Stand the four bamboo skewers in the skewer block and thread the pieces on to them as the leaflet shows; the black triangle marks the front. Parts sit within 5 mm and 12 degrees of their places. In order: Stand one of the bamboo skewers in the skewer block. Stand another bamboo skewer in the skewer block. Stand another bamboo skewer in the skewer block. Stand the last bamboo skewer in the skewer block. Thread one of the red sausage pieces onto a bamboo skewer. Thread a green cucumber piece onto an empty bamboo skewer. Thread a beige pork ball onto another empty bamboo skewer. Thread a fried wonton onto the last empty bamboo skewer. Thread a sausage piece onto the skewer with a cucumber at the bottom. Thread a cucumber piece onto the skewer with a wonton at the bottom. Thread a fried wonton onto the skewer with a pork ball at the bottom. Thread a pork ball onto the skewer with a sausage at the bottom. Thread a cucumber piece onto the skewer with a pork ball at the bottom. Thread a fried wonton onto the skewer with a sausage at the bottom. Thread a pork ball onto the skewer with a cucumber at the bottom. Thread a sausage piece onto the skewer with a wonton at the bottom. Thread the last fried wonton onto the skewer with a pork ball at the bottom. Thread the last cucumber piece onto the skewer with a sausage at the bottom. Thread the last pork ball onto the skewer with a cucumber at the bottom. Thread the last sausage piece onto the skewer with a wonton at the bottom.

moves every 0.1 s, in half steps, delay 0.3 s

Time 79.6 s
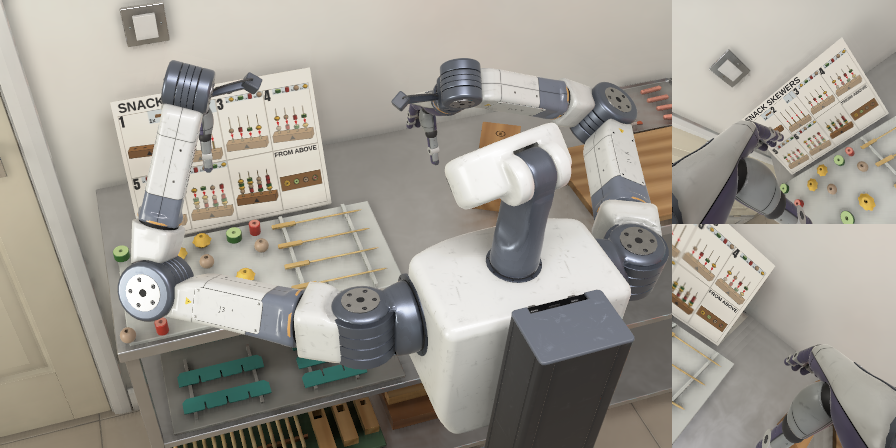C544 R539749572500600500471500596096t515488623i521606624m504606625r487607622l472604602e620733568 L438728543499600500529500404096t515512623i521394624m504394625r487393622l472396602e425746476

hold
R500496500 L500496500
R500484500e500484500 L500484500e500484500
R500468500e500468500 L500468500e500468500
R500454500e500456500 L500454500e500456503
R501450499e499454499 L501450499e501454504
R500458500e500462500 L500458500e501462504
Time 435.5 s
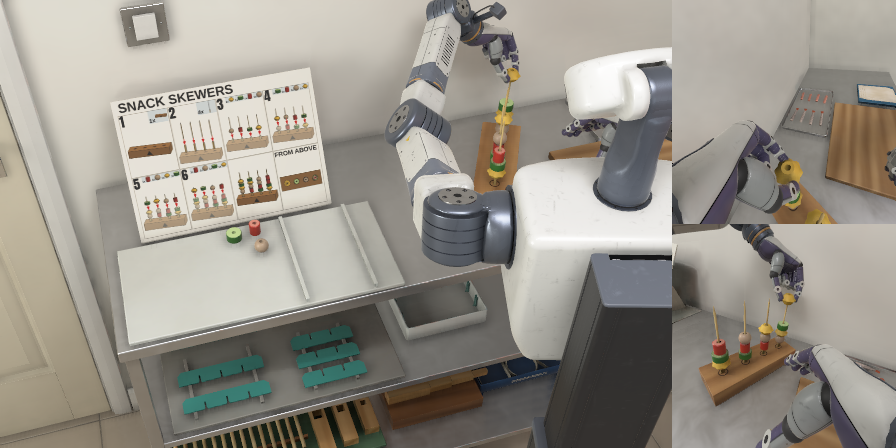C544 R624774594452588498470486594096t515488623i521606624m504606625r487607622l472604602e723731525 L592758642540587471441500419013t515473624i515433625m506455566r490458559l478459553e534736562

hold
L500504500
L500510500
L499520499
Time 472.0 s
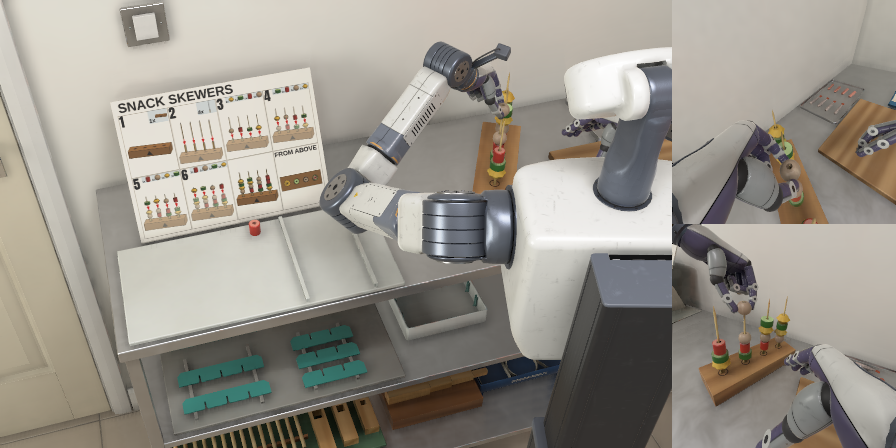C544 R624774594452588498470486594096t515488623i521606624m504606625r487607622l472604602e723731525 L583760613548587489479500402011t516471624i515434625m507456567r490459560l479460554e504761541

L504526501
L506534500
L506538500
L506536500
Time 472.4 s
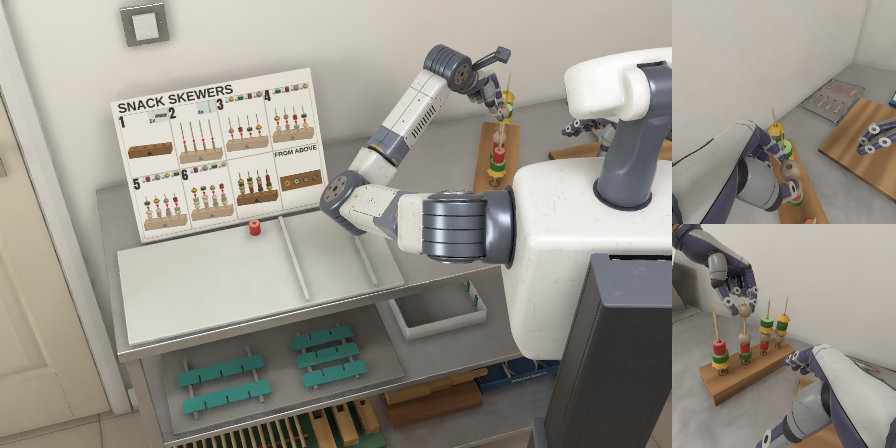C544 R624774594452588498470486594096t515488623i521606624m504606625r487607622l472604602e723731525 L583763613548587489479500402011t515471624i515434625m507456567r490459560l479460554e504762541

L504528499
L501520499
Lt499495499r500499499
L500504500
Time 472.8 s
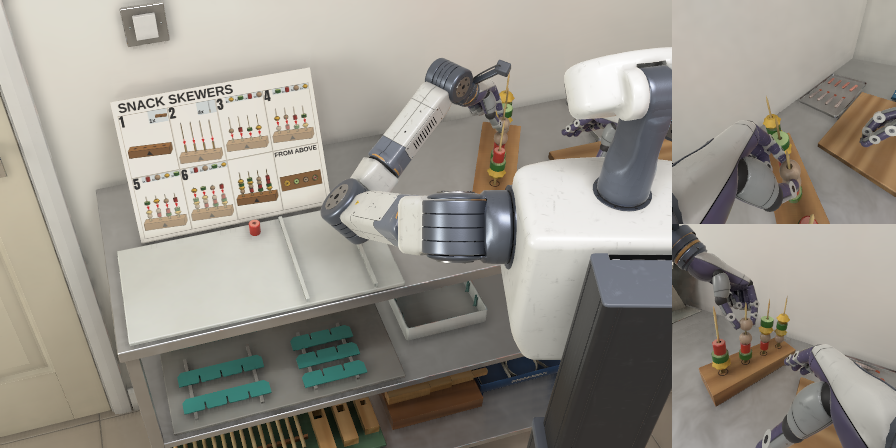C544 R624774594452588498470486594096t515488623i521606624m504606625r487607622l472604602e723731525 L584770613548587489479500402011t515471624i515434625m507456567r490459560l479460554e504765539

hold
hold
Lt501496499i501504499
Lt500499500i500501500
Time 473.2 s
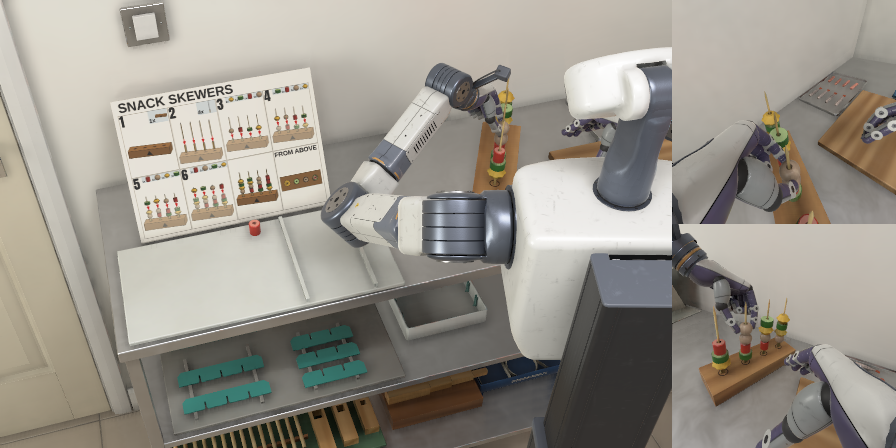C544 R624774594452588498470486594096t515488623i521606624m504606625r487607622l472604602e723731525 L584772613548587490479500402011t514471624i515434625m507456567r490458559l479460554e504766538

Lt500501500i500499500
Lt500503500i500497500
Lt500505500i500495500
Lt501507500i500494500m500501503r500500502l500500502
Lt501505500i500497500m500501505
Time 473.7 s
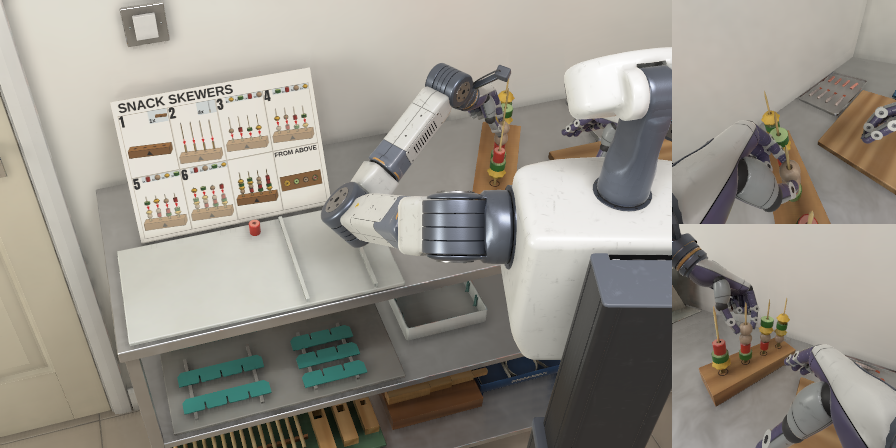C544 R624774594452588498470486594096t515488623i521606624m504606625r487607622l472604602e723731525 L584772613548587489479500402012t514472625i515433625m507456567r490458559l479460554e505766538

Lm500500506
Lr500500502l500500502
L494500503m499500503
L486498506r500500502
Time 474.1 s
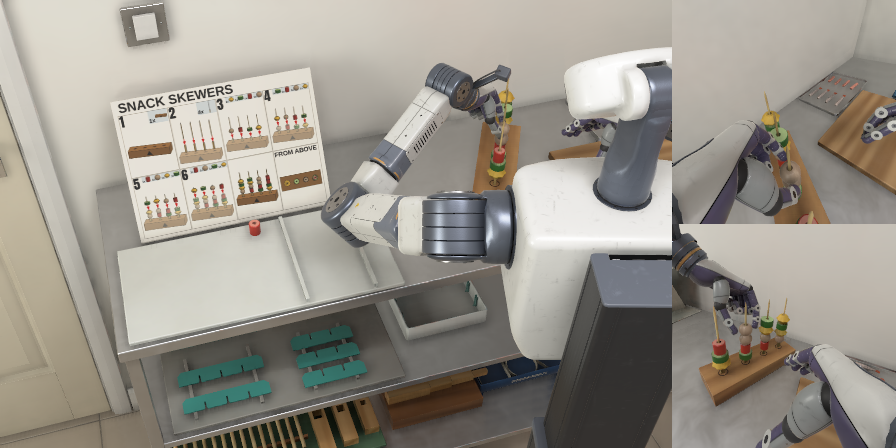C544 R624774594452588498470486594096t515488623i521606624m504606625r487607622l472604602e723731525 L584772613548587489479500402021t515478625i515428625m507457569r490458560l478460555e505766538

L475496509r500500502l500500502
L465494508i499500500r500500502
L458492506
L456490502r500501501l501501501
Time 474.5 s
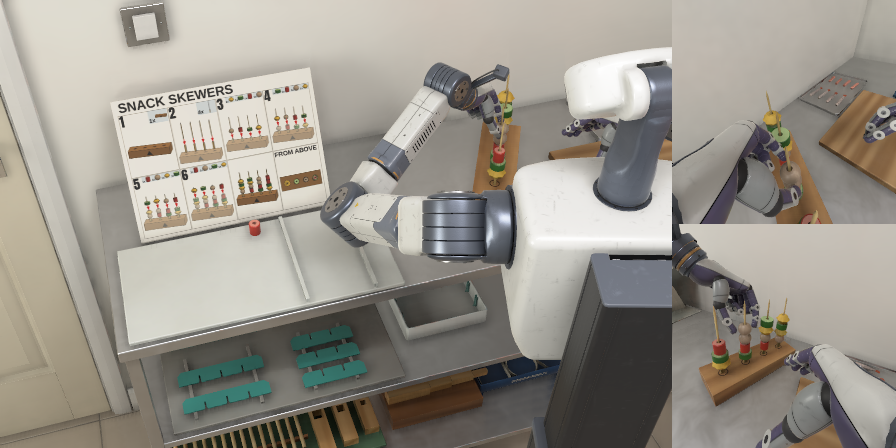C544 R624774594452588498470486594096t515488623i521606624m504606625r487607622l472604602e723731525 L583772613548587489479500402022t515479624i516428625m506457574r490458562l478460557e504766538

L458486498r500502502l501501501
L466484495r500501501
L473486496r500501501
L483490497
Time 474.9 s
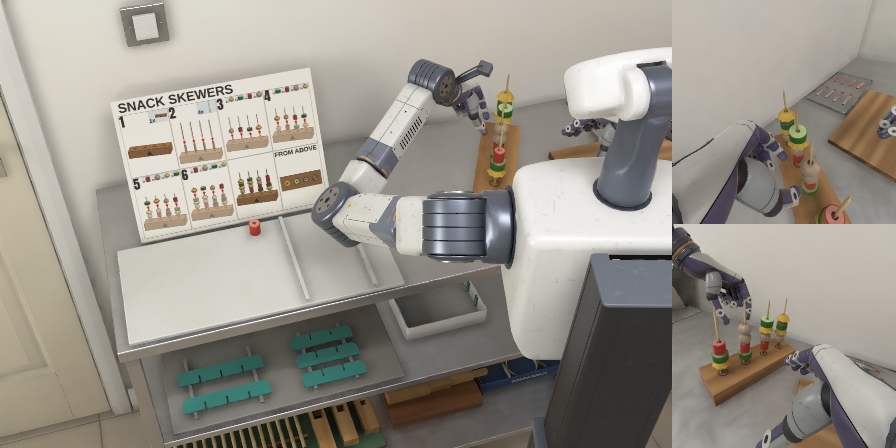C544 R624774594452588498470486594096t515488623i521606624m504606625r487607622l472604602e723731525 L574770615548587490479500402022t515479625i515428625m506457574r490458564l478460559e499764536

hold
L497498500
L500500500
hold
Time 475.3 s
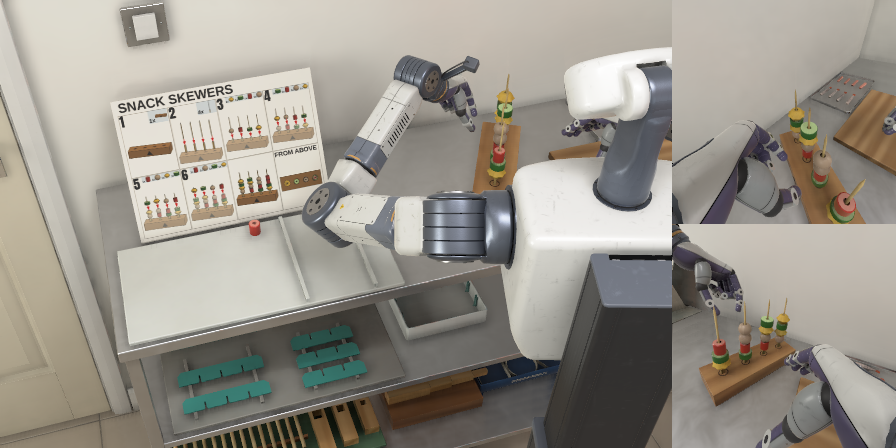C544 R624774594452588498470486594096t515488623i521606624m504606625r487607622l472604602e723731525 L568767614549587490479500402022t515479625i515428625m506457574r490460566l479461559e496763534

hold
L494500497
L486500495
L474498492
L467498488500498500500
L456496482
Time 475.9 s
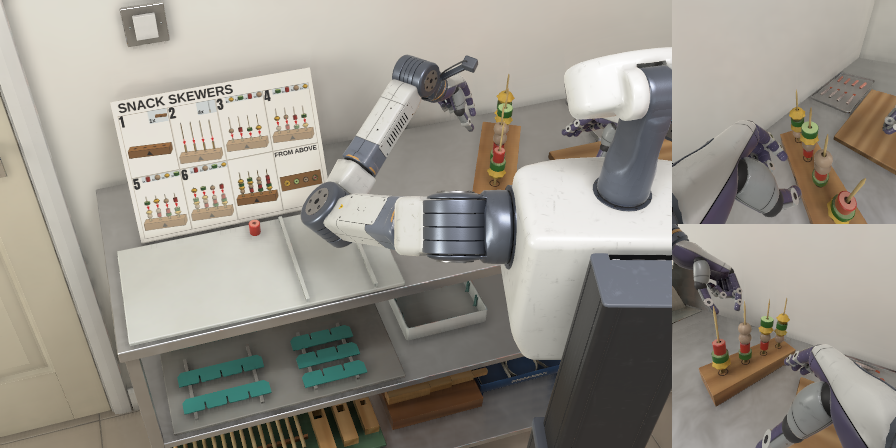C544 R624774594452588498470486594096t515488623i521606624m504606625r487607622l472604602e723731525 L568767614548587489479500402022t515479625i515428625m506457574r490460566l479461559e495763534

L449496478500498500500
L437496475500496500500
L428498471500496500500
L422496468500496500500
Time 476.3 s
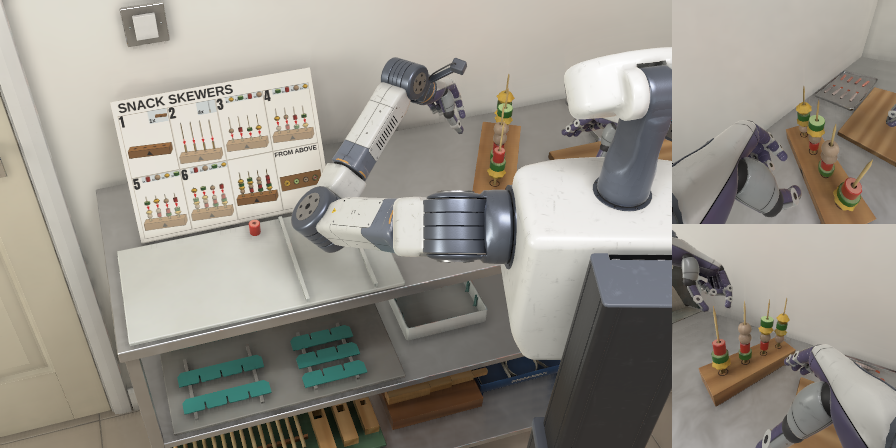C544 R624774594452588498470486594096t515488623i521606624m504606625r487607622l472604602e723731525 L561767611548587490480500402022t515479625i515428625m506457574r490460566l479461559e490762530

L423498464500494500500
L425498463500494500500
L425498460499494499500
L423496459499494499500
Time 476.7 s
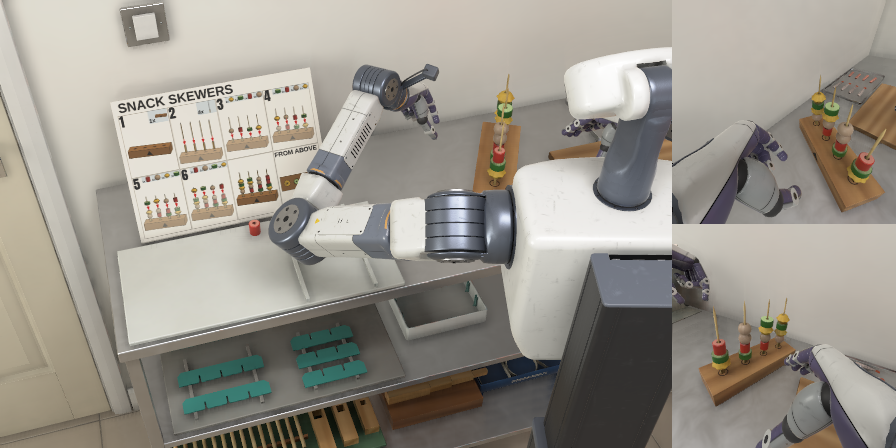C544 R624774594452588498470486594096t515488623i521606624m504606625r487607622l472604602e723731525 L546766605549587492483500401022t515479625i515428625m506457574r490460566l479461559e480760519

L422496460500492500500
L420498461500492500500
L420498464500490500500
L419500469499488501500
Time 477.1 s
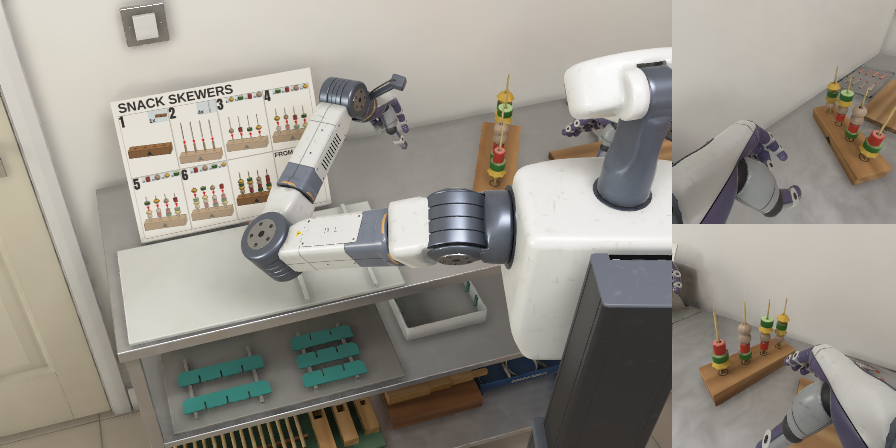C544 R624774594452588498470486594096t515488623i521606624m504606625r487607622l472604602e723731525 L527765595550587495489500401022t515479625i515428625m506457574r490460566l479461559e467752500

L419502471499488501500
L419506474500484500500
L416514471500478500500
L418522470499474499500
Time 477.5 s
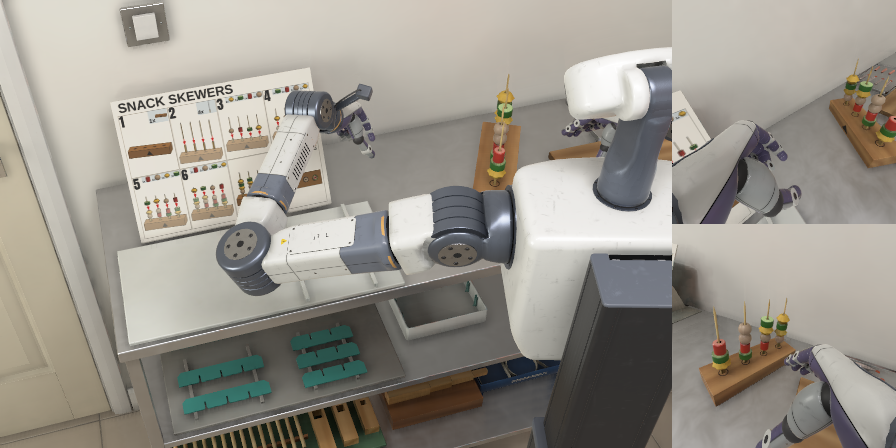C544 R624774593452588498470486594096t515488623i521606624m504606625r487607622l472604602e723731525 L512765589550587498496501400022t515479625i515428625m506457574r490460566l479461559e462745488

L419526471497470500500
L419532471499468501500
L419538471499468501500
L419544474500470500500
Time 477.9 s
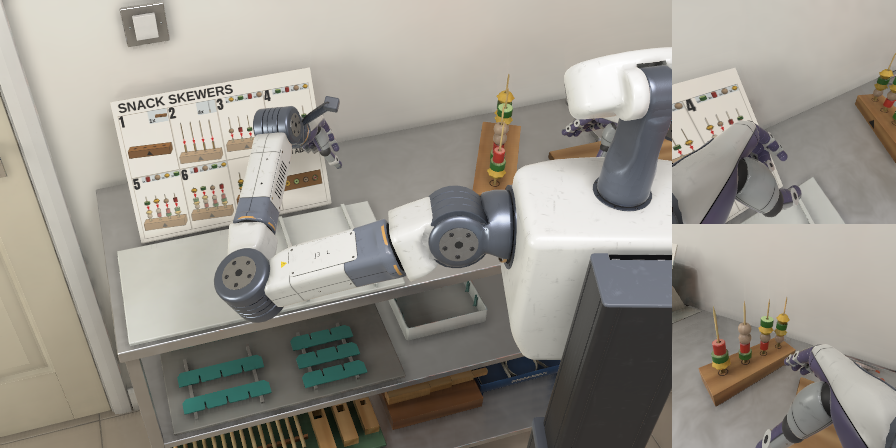C544 R624774594452588498470486594096t515488623i521606624m504606625r487607622l472604602e723731525 L494767583550586506511501401022t515479625i515428625m506457574r490460566l479461559e463750476

L422544477500472500500
L425544477499476501500
L426542475499482501500
L432542478500490500500
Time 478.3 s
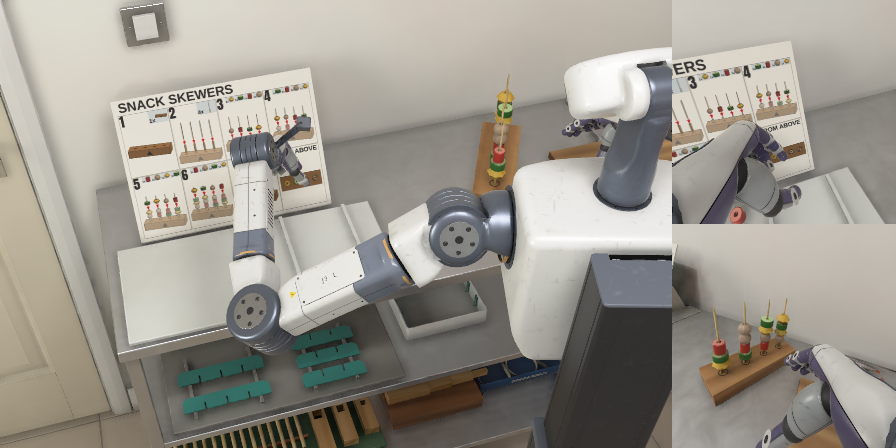C544 R624774594452588498470486594096t515488623i521606624m504606625r487607622l472604602e723731525 L476775577547586517534500406022t515479625i515428625m506457574r490460566l479461559e468759467

L436542482500494500500
L446540484e504504493
L456538485500498503500
L469536489
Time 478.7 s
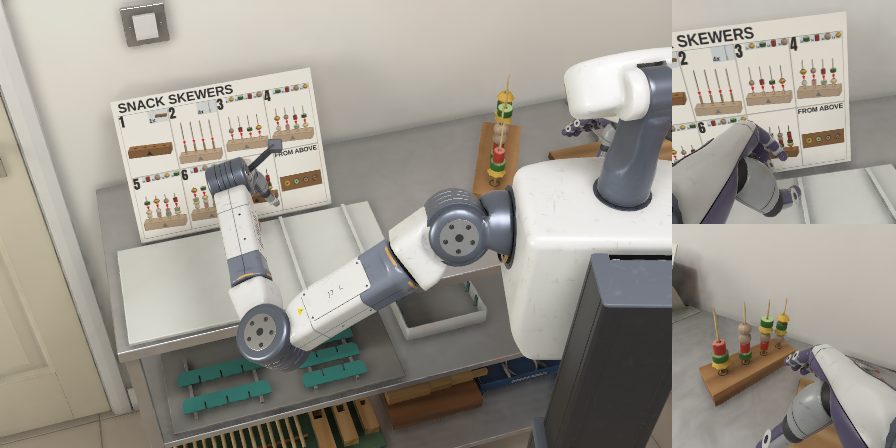C544 R624774594452588498470486594096t515488623i521606624m504606625r487607622l472604602e723731525 L460784572545587523546500411022t515479625i515428625m506457574r490460566l479461559e472764462

L479534493500498500500
L489526497
L494518497
hold
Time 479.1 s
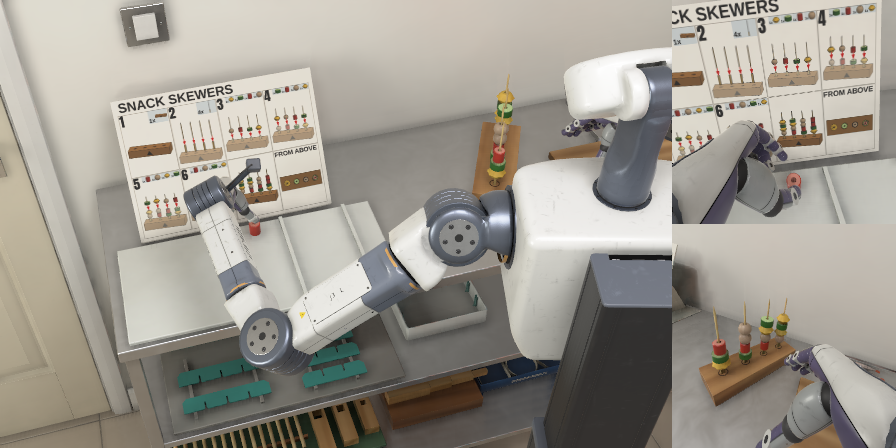C544 R624774594452588498470486594096t515488623i521606624m504606625r487607622l472604602e723731525 L450793569544587524548500412022t515479625i515428625m506457574r490460566l479461559e473765462

L500502500
hold
hold
L500504500
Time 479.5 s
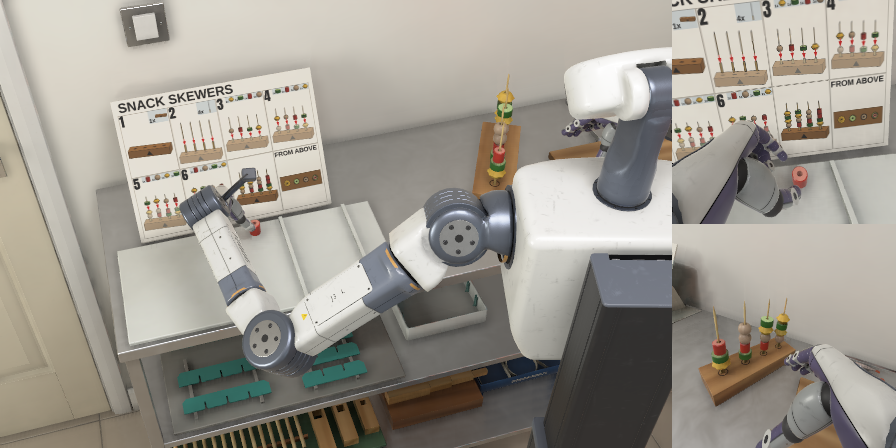C544 R624774594452588498470486594096t515488623i521606624m504606625r487607622l472604602e723731525 L448797568544587524548500412022t515479625i515428625m506457574r490460566l479461559e474766462

L501508501
L506512503
L507516504
L509520506
L509520506
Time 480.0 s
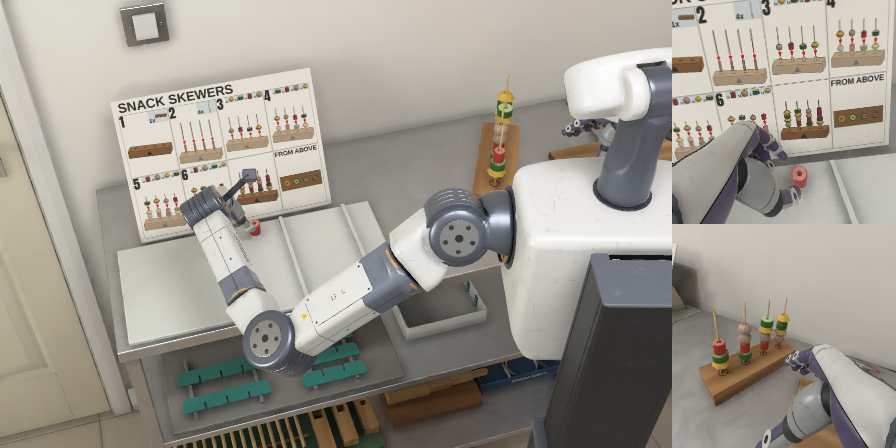C544 R624774594452588498470486594096t515488623i521606624m504606625r487607622l472604602e723731525 L448798569544587524548500413022t515479625i515428625m506457574r490460566l479461559e474766462

L510518504
L510518504
L509514503
L506508503
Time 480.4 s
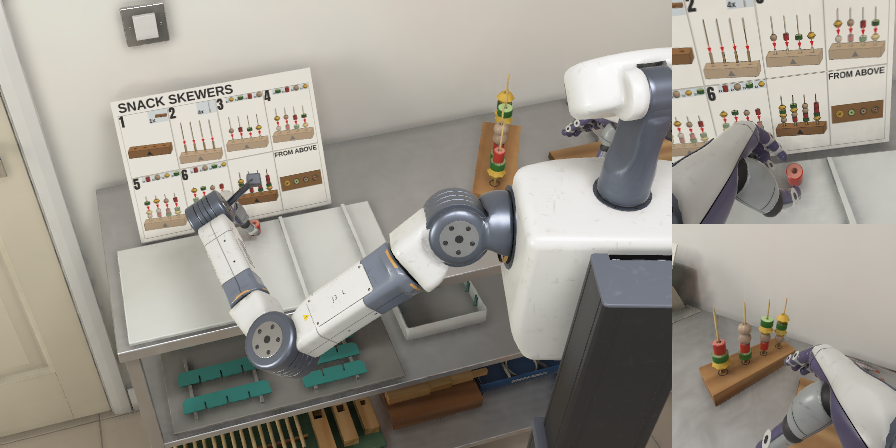C544 R624774594452588498470486594096t515488623i521606624m504606625r487607622l472604602e723731525 L450802570544587524548500413022t515479625i515428625m506457574r490460566l479461559e475768462

L503504503
hold
hold
hold
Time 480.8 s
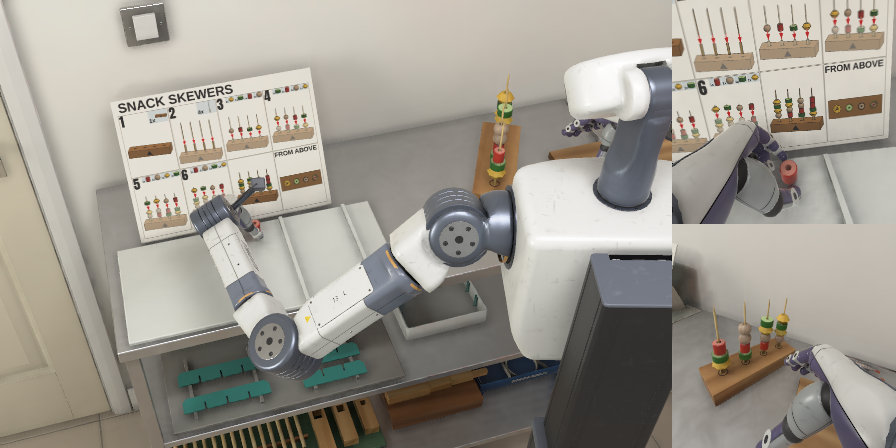C544 R624774594452588498470486594096t515488623i521606624m504606625r487607622l472604602e723731525 L452805570544587524548500413022t515479625i515428625m506457574r490460566l479461559e476769462

Lt500494500i500505500
hold
Li500505500
Lt500495500i500506500
Lt500496500i500506500
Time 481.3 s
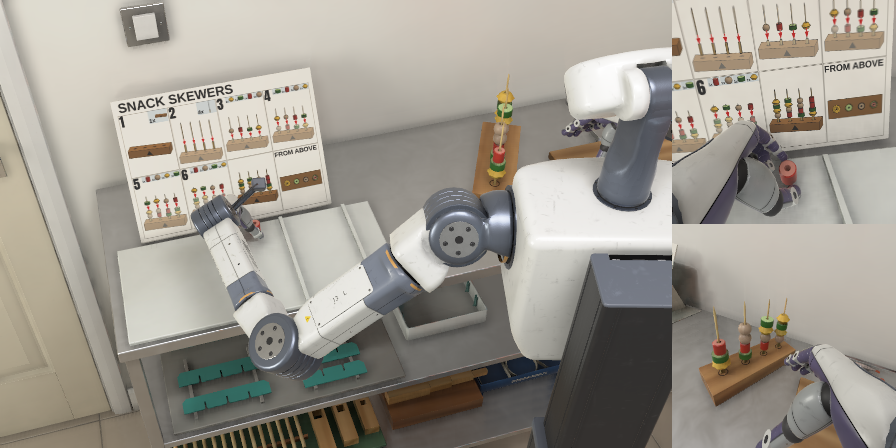C544 R624774594452588498470486594096t515488623i521606624m504606625r487607622l472604602e723731525 L452805571544587524548500413018t515476625i515430626m506457574r490460566l479461559e476769463

Lt500495500i500506500
Lt500498499i500503499
Lt501494498i501507498m500500498r500500498l500500499
Lt500493498i501508498m501500497r500500497l500500497
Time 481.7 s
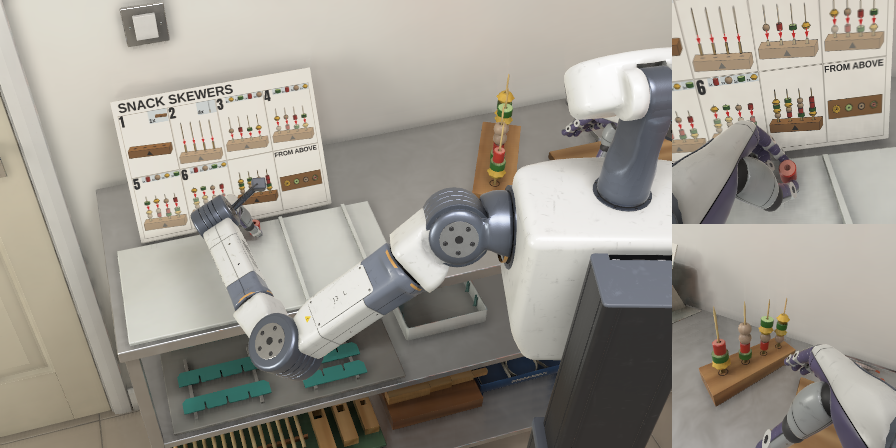C544 R624774594452588498470486594096t515488623i521606624m504606625r487607622l472604602e723731525 L452805571544587524548500413011t515471625i515435626m506457574r490460566l479461559e476769463

Lt501491498i501508498
Lm500500497r500500497l501500497
Lm500500497r500500497l501499498
Lt500492498m500500497l501499498
L500494500m500500497r500500497l500500498
L500484497
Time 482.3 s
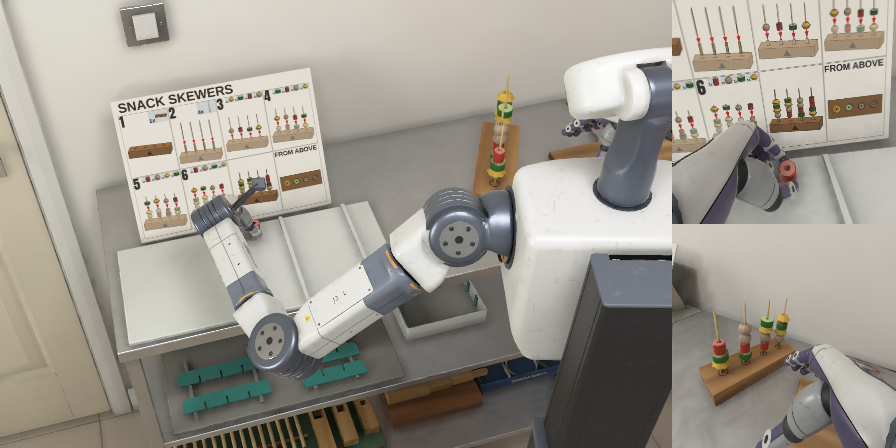C544 R624774594452588498470486594096t515488623i521606624m504606625r487607622l472604602e723731525 L452805571544587524548500413010t515471624i515436626m507456570r490460562l479461556e476769463

L500472497m500500497r500499498l500500498
L501460499
L503448500
L506444503500502500500t501493498m500499499r500499499l500499499
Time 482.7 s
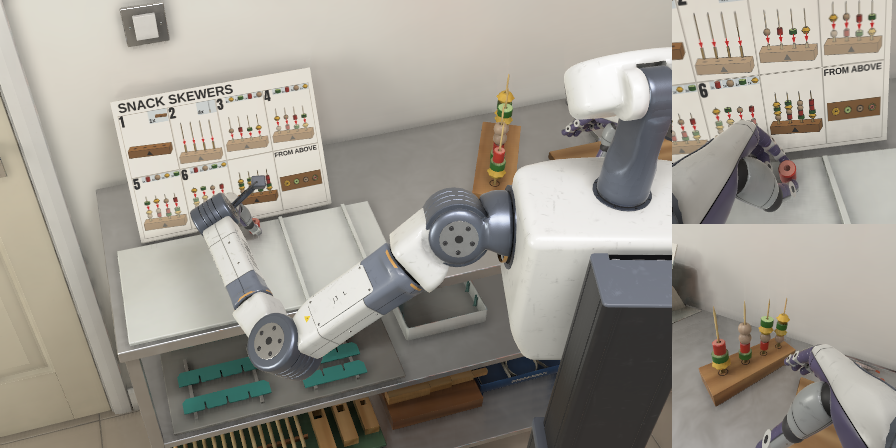C544 R624774594452588498470486594096t515488623i521606624m504606625r487607622l472604602e723731525 L452803570544587524548500413010t515471624i515436626m507456567r490460559l479460554e476769462

L526442511500504500500
L554446519500508500500e485478507
L574452525500512500500
L581458529500514500500
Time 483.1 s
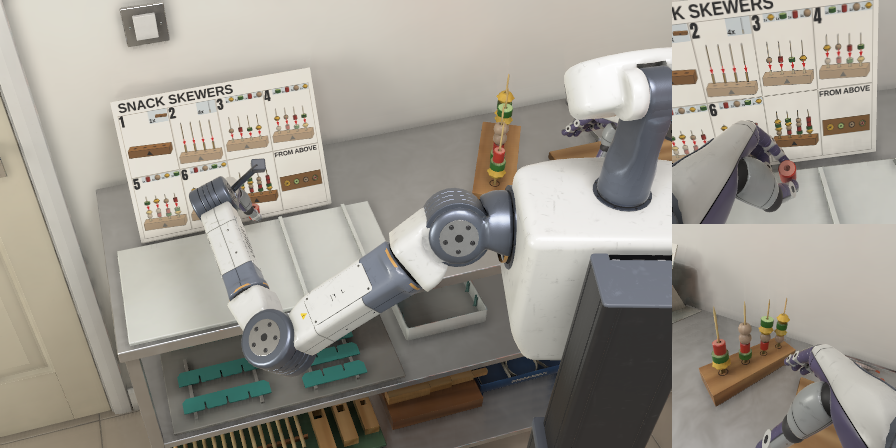C544 R624774594452588498470486594096t515488623i521606624m504606625r487607622l472604602e723731525 L453791571544587524548500412010t515471624i515436626m507456565r490459558l479459552e474766462

L581466529500514500500
L581470529499516499500
L580474527499516499500
L578478529501516499500
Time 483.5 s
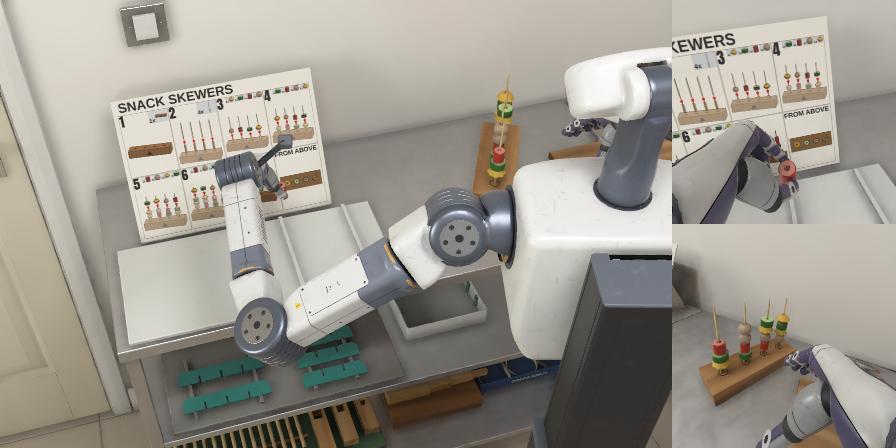C544 R624774594452588498470486594096t515488623i521606624m504606625r487607622l472604602e723731525 L469781576545587520540500408010t515471624i515436626m507455564r490459558l479459552e471762464

L581478529501516499500
L584476529500516500500e481468540
L584476529500516500500
L581476529501516499500
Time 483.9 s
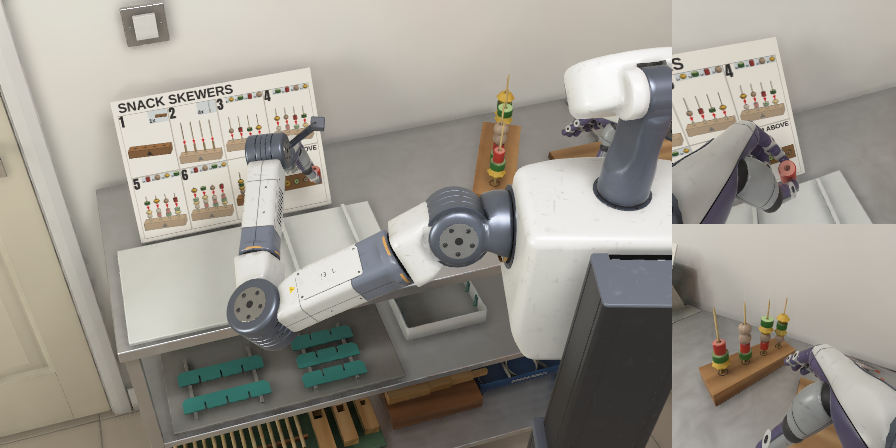C544 R624774594452588498470486594096t515488623i521606624m504606625r487607622l472604602e723731525 L487776582548587514529500404010t515471624i515436626m507455564r490459558l479459552e468758471

L581472526501516499500
L581468523501516499500
L581464520500516500500
L581462517500516500500
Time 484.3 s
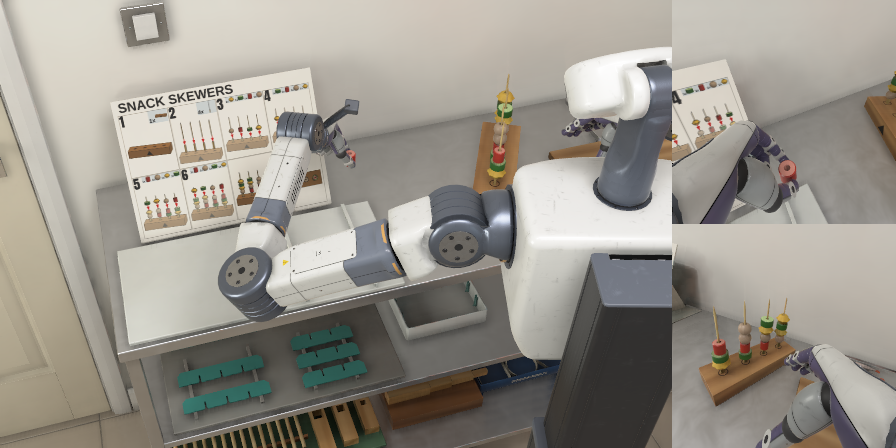C544 R624774594452588498470486594096t515488623i521606624m504606625r487607622l472604602e723731525 L505771588549587508517500401010t515471624i515436626m507455564r490459558l479459552e464751480

L579462516501516499500
L581462515501518499500
L581462515500518500500
L581464515500516500500
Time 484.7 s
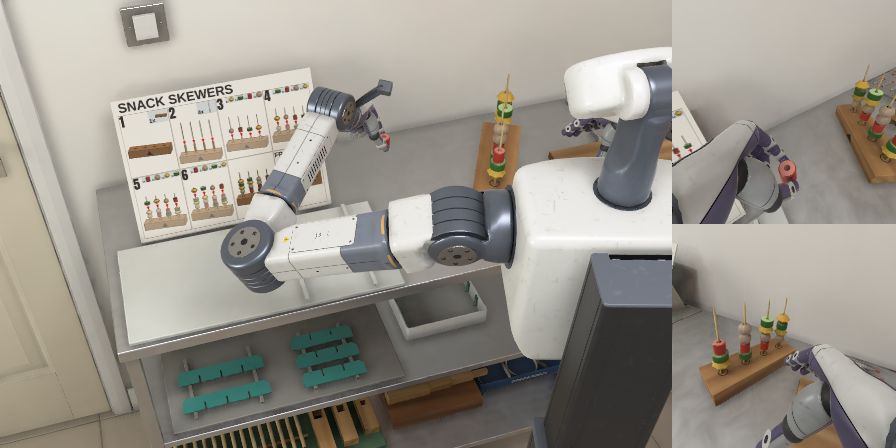C544 R624774594452588498470486594096t515488623i521606624m504606625r487607622l472604602e723731525 L522763592549587502505500400010t515471624i515436626m507455564r490459558l479459552e464748493

L582468513500514500500
L584472512501514499500
L584476514501512499500
L585480516499512499500
